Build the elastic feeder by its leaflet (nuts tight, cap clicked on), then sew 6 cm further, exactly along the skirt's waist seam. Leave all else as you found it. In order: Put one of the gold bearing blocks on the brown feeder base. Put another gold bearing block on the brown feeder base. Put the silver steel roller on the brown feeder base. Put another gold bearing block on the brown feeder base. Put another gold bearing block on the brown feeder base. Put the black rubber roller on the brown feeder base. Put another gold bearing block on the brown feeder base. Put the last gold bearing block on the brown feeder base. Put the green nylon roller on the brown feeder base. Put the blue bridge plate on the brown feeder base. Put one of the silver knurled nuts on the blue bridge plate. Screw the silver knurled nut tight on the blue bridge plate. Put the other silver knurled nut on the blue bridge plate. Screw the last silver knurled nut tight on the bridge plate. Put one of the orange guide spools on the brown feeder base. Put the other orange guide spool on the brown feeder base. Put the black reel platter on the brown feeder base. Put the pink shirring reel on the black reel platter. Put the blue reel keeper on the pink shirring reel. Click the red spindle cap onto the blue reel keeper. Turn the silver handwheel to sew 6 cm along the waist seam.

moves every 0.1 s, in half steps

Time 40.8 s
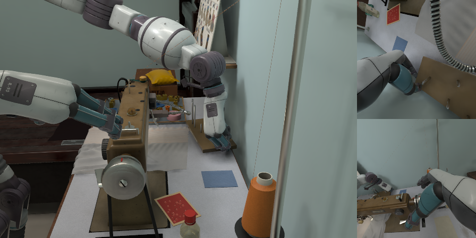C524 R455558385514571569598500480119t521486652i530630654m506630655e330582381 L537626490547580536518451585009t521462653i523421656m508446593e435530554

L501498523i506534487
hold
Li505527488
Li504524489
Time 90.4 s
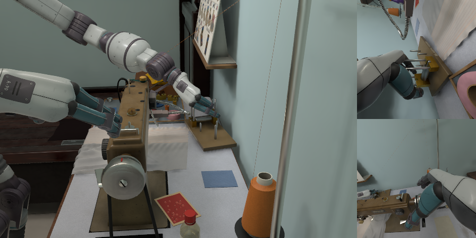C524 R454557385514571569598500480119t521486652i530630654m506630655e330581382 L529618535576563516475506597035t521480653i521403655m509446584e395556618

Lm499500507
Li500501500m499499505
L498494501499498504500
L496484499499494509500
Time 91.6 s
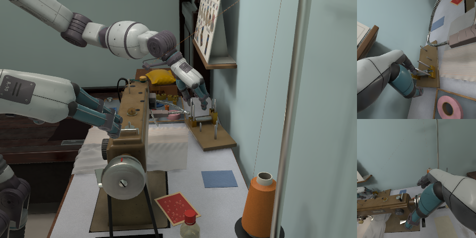C524 R454558385514571569598500480119t521486652i530630654m506630655e330581382 L514614543522596514428506569026t522474653i522410655m508445592e391558619

L473510604467464528500t500490500i501507500e459486556
L471510615462464525500t499497500i500506500
L464510613458462525500i500501500
L457506607454460521500t500497499i500506499
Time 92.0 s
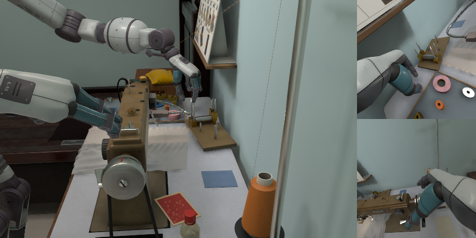C524 R454557385514571569598500480119t521486652i530630654m506630655e330582381 L507616566502599489411506544015t521467654i523418655m508445592e380555632

L451508594453458518500t500499500i500502500
L450510584450458514500t500498499i500503499
L455508580453460509500t500499500i500499500
L465510585458464506500
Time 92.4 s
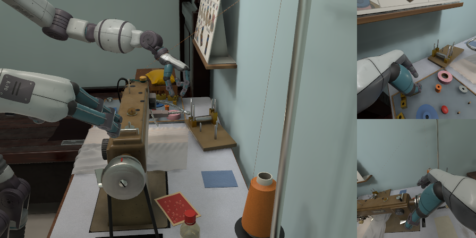C524 R454557385514571569598500480119t521486652i530630654m506630655e330582381 L496617584500589454401506512011t521464653i523421654m508445592e362555642

L477514571467472502500
L487516538478482499500
L496514512489492499500
hold
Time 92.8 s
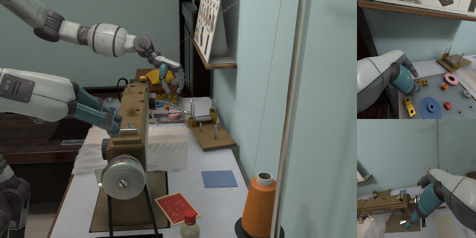C524 R454557385514571569598500480119t521486652i530630654m506630655e330582381 L493619593507579440400506497011t521464653i523420655m508445592e353557643

hold
L499502498500500500500
hold
L501508491
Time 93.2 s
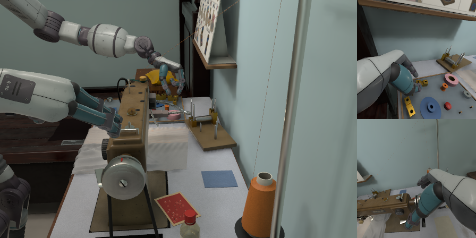C524 R454557385514571569598500480119t521486652i530630654m506630655e330581381 L493619593507579439400506496011t521464653i523420655m508445592e353557643

L503518478500498500500
L505530471
L504536475
L503528484
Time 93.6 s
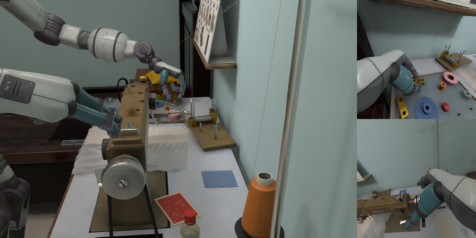C524 R454558385514571569598500480119t521486652i530630654m506630655e330581381 L494625588507579439400506496011t521464653i523420655m508445592e355561640

L500514494
hold
hold
Lt500497500i500503500
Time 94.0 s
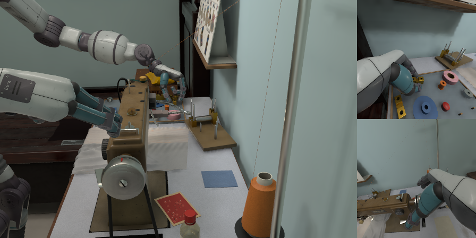C524 R454557385514571569598500480119t521486652i530630654m506630655e330581381 L494627587507579439400506495011t521464653i523420655m508445592e355562639

Lt500496500i500504500
L501500502t500496500i501505500
Lt500496500i501505500
Lt500496500i501505500
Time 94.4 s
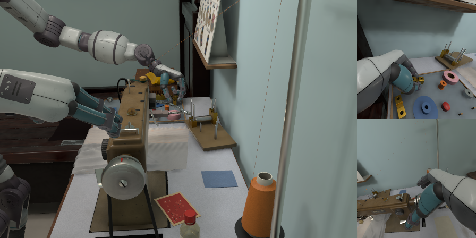C524 R454557385514571569598500480119t521486652i530630654m506630655e330581381 L494627587507579439400506495004t522459653i524425655m508445592e355562639

Lt500496500i500499500
Lt500498499i500504499
Lt500493498i501510497m501500498
Lt501488496i502516495m501500496
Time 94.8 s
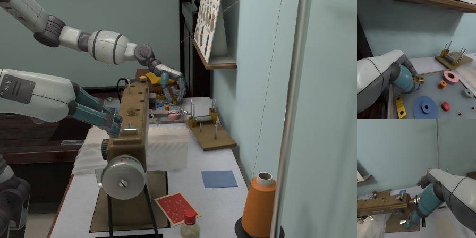C524 R454557385514571569598500480119t521486652i530630654m506630655e330581381 L494627587507579439400506495002t522458653i524426655m508445592e355562639

Lt501486496i502515495
Lt501485495i502515495m500500496
Lm500500496
Lm500500496
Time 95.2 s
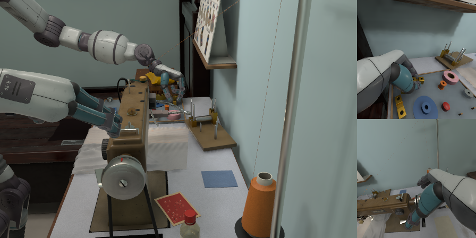C524 R454557385514571569598500480119t521486652i530630654m506630655e330581381 L494626587507579439400506495001t521457653i524427655m509445586e355562639

Lm500500496
hold
Lm500500496
L500498500
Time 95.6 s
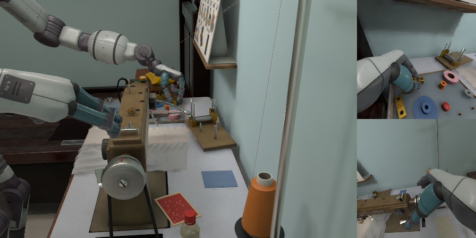C524 R454557385514571569598500480119t521486652i530630654m506630655e330581381 L494626587507579439400506495001t521457653i524427655m509445582e355562639

L501482497m500499497
L503462491500498500500
L506448473499492498500
L505446452500488500500
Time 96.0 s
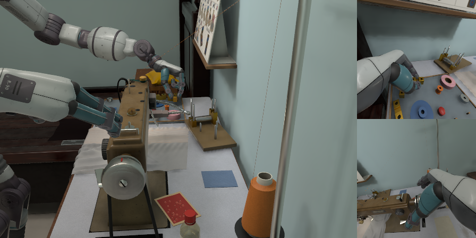C524 R454557385514571569598500480119t521486652i530630654m506630655e330581381 L495620585510579440400506493001t521457653i524427655m509444579e354560641

L506440424501482502500
L512432403500478500500
L517434393500478500500
L523440391500478500500
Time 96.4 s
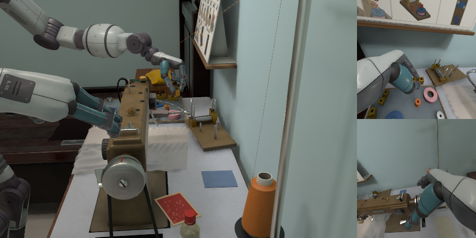C524 R454557385514571569598500480119t521486652i530630654m506630655e330581381 L498606566518579442403505478001t521457653i524427655m509444579e355566634

L529448389500480500500
L533460390500482500500
L539476394500486500500t503487496
L538490405500490500500
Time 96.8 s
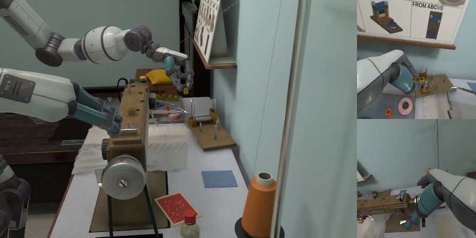C524 R454557385514571569598500480119t521486652i530630654m506630655e330581381 L505597543525579444406505465001t521457653i524427655m509444579e364579613

L534504430
L524512458
L513510481
hold
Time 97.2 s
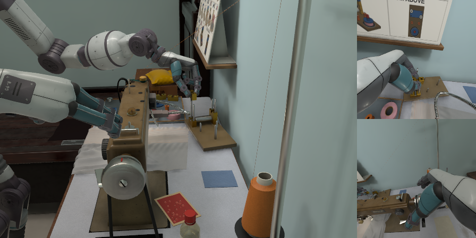C524 R454558385514571569598500480119t521486652i530630654m506630655e330581381 L511599532526579445407505463001t521457653i524427655m509444579e370582603

hold
hold
hold
L499502498497500499500
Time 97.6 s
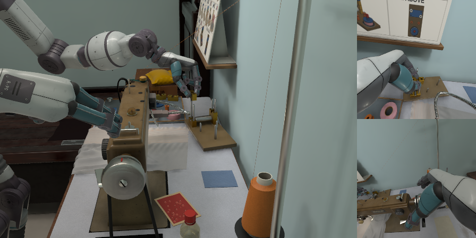C524 R454557385514571569598500480119t521486652i530630654m506630655e330581381 L511599532527579445407505463001t521457653i524427655m509444579e370582603

L499506498497502499500
L499510498
L500510500
L500512500
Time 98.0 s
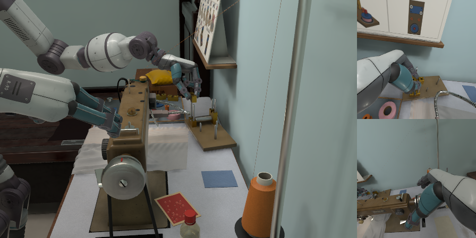C524 R454557385514571569598500480119t521486652i530630654m506630655e330581381 L510601531526578444407505464001t521457653i524427655m509444579e369583603

L500510500
L500510500
L498510501
L498510501
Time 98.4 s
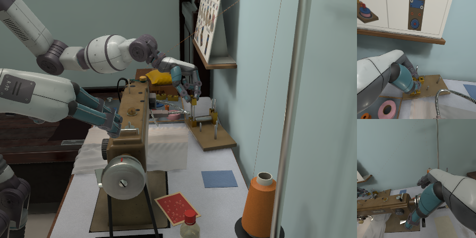C524 R454557385514571569598500480119t521486652i530630654m506630655e330581381 L510603531526578444407505464001t521457653i524427655m509444579e368583602

L500508500
hold
hold
hold
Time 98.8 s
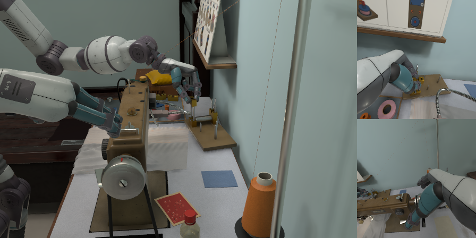C524 R454557385514571569598500480119t521486652i530630654m506630655e330581381 L510604531526578444407505464001t521457653i524427655m509444579e368583602

L499518498
L499538498e493502498
L498552501
L501552502
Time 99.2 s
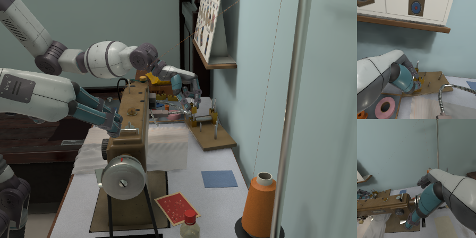C524 R454557385514571569598500480119t521486652i530630654m506630655e330581381 L510613531526578444407505464001t521457653i524427655m509444579e367584601

L499546503
L498530501
L498514501
hold
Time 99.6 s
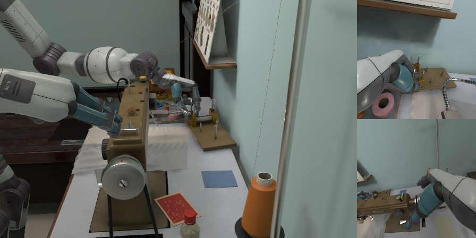C524 R454557385514571569598500480119t521486652i530630654m506630655e330581381 L510618532526578444407505464001t522457653i524427655m509444579e366585600

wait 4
L501500502
hold
hold
Lt502489497i502511497
Lt501496499i501504499
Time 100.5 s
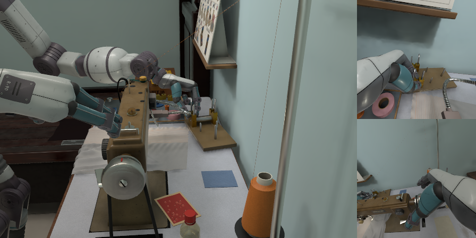C524 R454558385514571569598500480119t521486652i530630654m506630655e330581382 L510618532526578444407506464001t522457653i524427655m509444579e366585600

Lt500501500i500499500
hold
Li500499500
Lt500501500
Lt500503500i499497500
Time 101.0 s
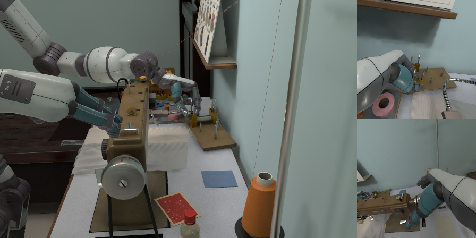C524 R454557385514571569598500480119t521486652i530630654m506630655e330581382 L510618532526578444407506464004t522459653i524425655m509444579e366585600

Lt500507500i499493499m500501503
Lt500505500m500502505
Lm500501509
L498498501
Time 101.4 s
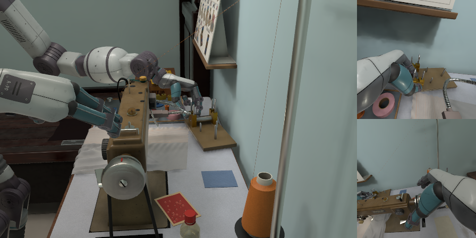C524 R454557385514571569598500480119t521486652i530630654m506630655e330581382 L510618532526578444407506464012t521465653i523419654m509446585e366585600

L497486505503500501500i500500501m499499505
L494474515508502504500m499500503
L486470528516504505500m500500503
L473478540528506510500i500501500m500500503
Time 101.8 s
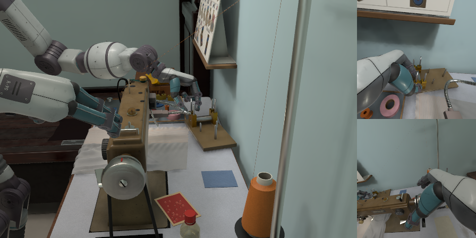C524 R454557385514571569598500480119t521486652i530630654m506630655e330581381 L509614535524582448406506465013t522465653i523418655m508446591e366583604

L450486546542508513500
L426492543551508515500e497470556
L403502536558510517500
L385506529563510517500
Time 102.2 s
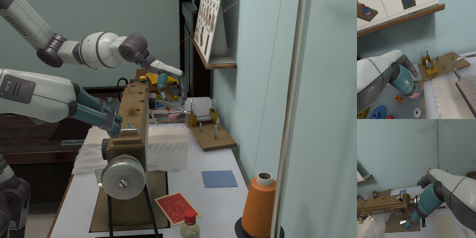C524 R454558385514571569598500480119t521486652i530630654m506630655e330581382 L493613546514597480404508473013t522465653i523419655m508445592e365578615

L378508519562510515500
L376510514561508513500e482492523
L379514510561508512500e486496515
L387520510560508510500e489500506
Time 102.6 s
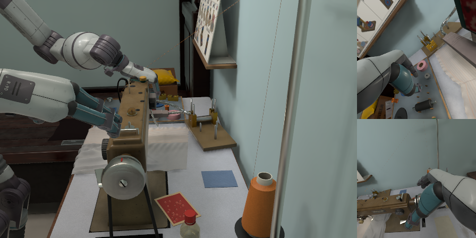C524 R454557385514571569598500480119t521486652i530630654m506630655e330581381 L466615552506597524402510484013t522465653i523419655m508445593e360576621

L415526509549506509500
L446526507534504506500
L474518504516502505500
hold
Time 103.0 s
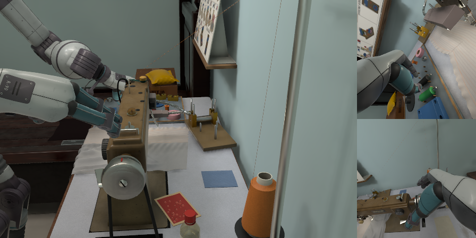C524 R454558385514571569598500480119t521486652i530630654m506630655e330581381 L453620555505588548401511490013t522465653i523419655m508445593e357577621

hold
hold
hold
hold
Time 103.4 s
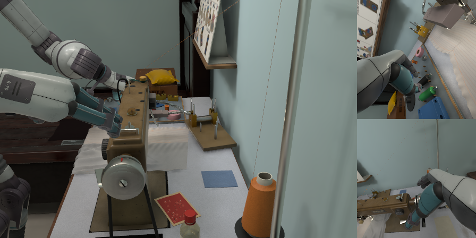C524 R454557385514571569598500480119t521486652i530630654m506630655e330581381 L453619555504587548401510490013t522465653i523419655m508445593e358577620

L501516502
L501532502502500499500
L501536502
L503528501500500500500
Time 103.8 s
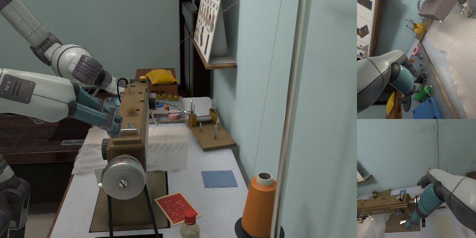C524 R454557385514571569598500480119t521486652i530630654m506630655e330581381 L453625555504587549401510490011t521464653i523419655m508445593e357578619

L501516502
L498508501
hold
Li500504500
Li501506500
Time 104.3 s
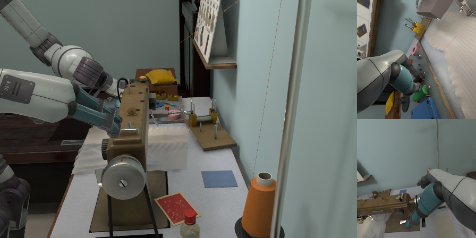C524 R454558385514571569598500480119t521486652i530630654m506630655e329581381 L453626555503587549401510489009t521462652i523420655m508445593e356578619

Li501506500
Lt501502501i500502500
Lt501496500i500507498m500500499
Lt502490498i502512496m500501496
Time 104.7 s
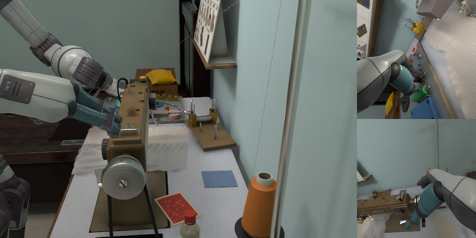C524 R454558385514571569598500480119t521486652i530630654m506630655e329581381 L453626555503587549401510489007t520462653i523423655m508445592e356578619

Lt502487497i502515495
Lt502488496m500500496
Lt502486496i502516495m500500496
Li503516495m500500496
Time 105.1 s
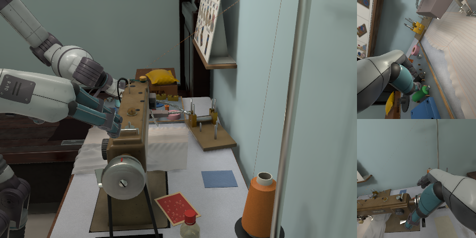C524 R454558385514571569598500480119t521486652i530630654m506630655e330581381 L453627555504587549401510489005t520460652i524424655m508446586e356578619

Lm500500496
hold
L500502500m500500496
L500494500
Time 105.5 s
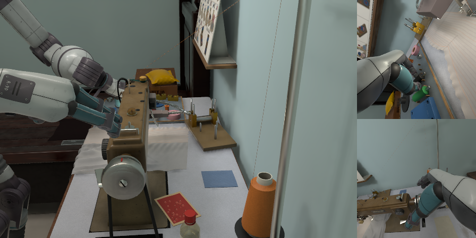C524 R454557385514571569598500480119t521486652i530630654m506630655e330581381 L453626555504587549401510489005t521460652i524424655m509446582e356578619

L502482499m500499497e510494505
L514462497t502489497i502514496m500499498e522490503
L527440493500502500500t502494499i501509498m500499498e533490498
L548430486500510500500i500508498e545484496
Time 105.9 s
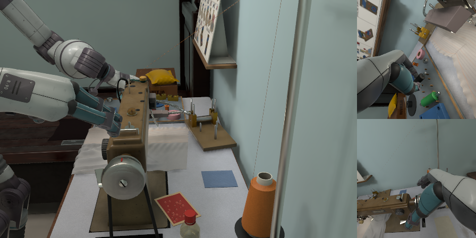C524 R454557385514571569598500480119t521486652i530630654m506630655e330581381 L457617554505587549401510491007t521461653i524424655m509445579e360576619

L571430479501520502500t501494499i500507498e558476498
L587432469500536500500i501507498e561466507
L591442462498554501500t501491497i502509497e554454524
L591456457498566501500t501489497i502510497e549446534
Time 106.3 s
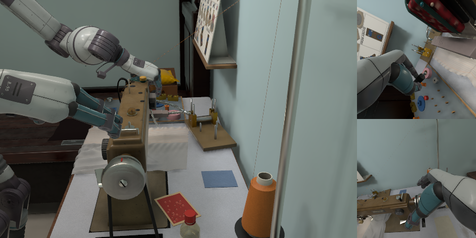C524 R454558385514571569598500480119t521486652i530630654m506630655e330581381 L477603547519587546403509523007t522462653i524425655m509444578e373569621

L595462456498570501500t501487497i502511497e549440534
L599470455496570501500t501486496i501513496e552438529
L606470457496570499500t501485496i502515495e560434522
L603480460496568499500
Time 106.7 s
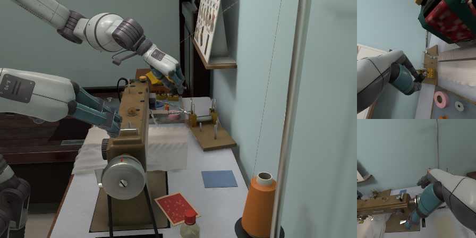C524 R454558385514571569598500480119t521486652i530630654m506630655e330581381 L500596536539587531427508568006t521461653i524425655m509444578e386556625

L599490467494564502500
L585502478494556502500
L565518491494546500500
L542538501496536499500
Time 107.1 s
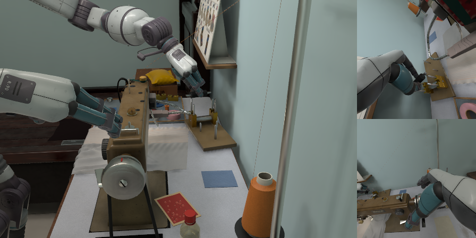C524 R454558385514571569598500480119t521486652i530630654m506630655e330581381 L517599531547587513458508590006t521461653i524425655m509444578e399543625

L528552510496528499500
L516558510498520501500
L509556508498512501500
L505540503
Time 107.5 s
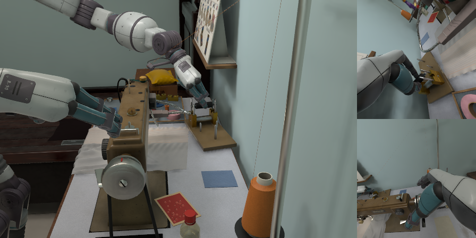C524 R454557385514571569598500480119t521486652i530630654m506630655e330581381 L520610532548588506470510595006t521461653i524425655m509444578e402541624

L501520502
hold
hold
hold
hold
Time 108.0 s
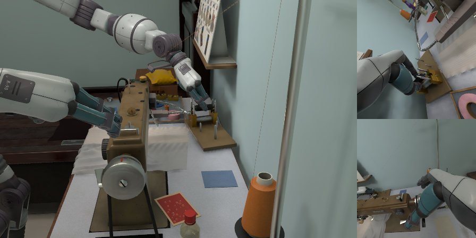C524 R454557385514571569598500480119t521486652i530630654m506630655e330581381 L520611532548588506470510595006t521461653i524425655m509444578e402542623

hold
L499500498
hold
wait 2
L500504500
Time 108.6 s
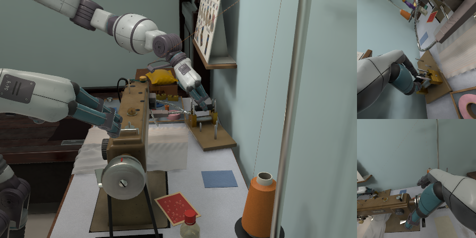C524 R454557385514571569598500480119t521486652i530630654m506630655e330581381 L520611532548588506470510595006t521461653i524425655m509444578e402542623

L500508500
L498512501
L498510501
L500510500
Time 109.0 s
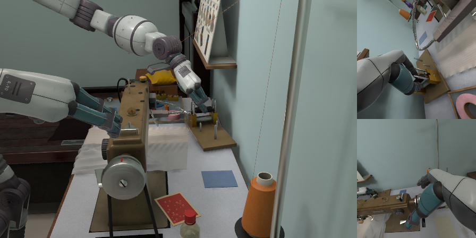C524 R454558385514571569598500480119t521486652i530630654m506630655e330581381 L520613532548588506470510595006t521461653i524425655m509444578e402543623

L500510500
L500510500
L500510500
L500512500
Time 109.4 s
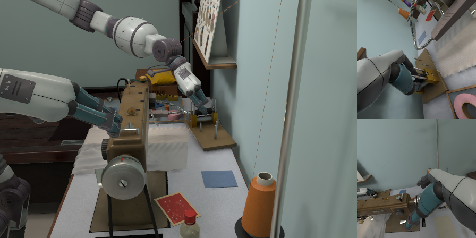C524 R454557385514571569598500480119t521486652i530630654m506630655e330581381 L520615532548588506470510595006t521461653i524425655m509444578e402544622

L500514500
L502508499i502514496
L500500500
hold
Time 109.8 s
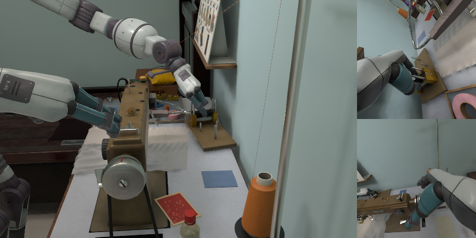C524 R454557385514571569598500480119t521486652i530630654m506630655e329581381 L520616532548588506470510595006t521461653i524425655m509444578e402544622

hold
hold
Lt503485495
hold
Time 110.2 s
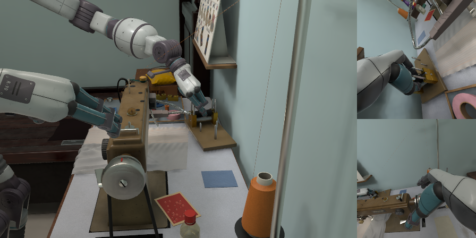C524 R454557385514571569598500480119t521486652i530630654m506630655e330581381 L520617532548588506470510595005t521460653i524425655m509444578e402544622

Lt502490497i501509497
Lt500498500i500502500
Lt500501500i500499500
hold
Lt500501500i500499500
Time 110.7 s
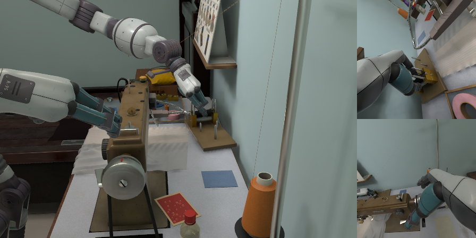C524 R454557385514571569598500480119t521486652i530630654m506630655e330581381 L520617532548588506470510595008t520462653i524423655m509444578e402544622

hold
Lt500504500i499496500
Lt501505500i499493499m500501505
Li499495499
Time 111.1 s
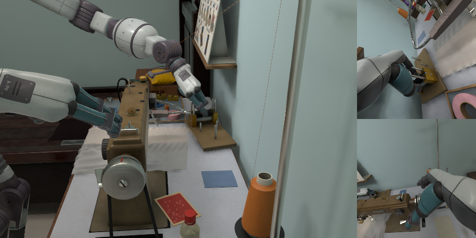C524 R454557385514571569598500480119t521486652i530630654m506630655e330581381 L520617532548588506470510595015t521467653i523418655m509445581e402544622

Lt501501501i500498500m500501509
L500494500500498500500t500499500m500500507
L499478503500494500500t500498500i500501500m500499505
L495464510502486499500m500500503
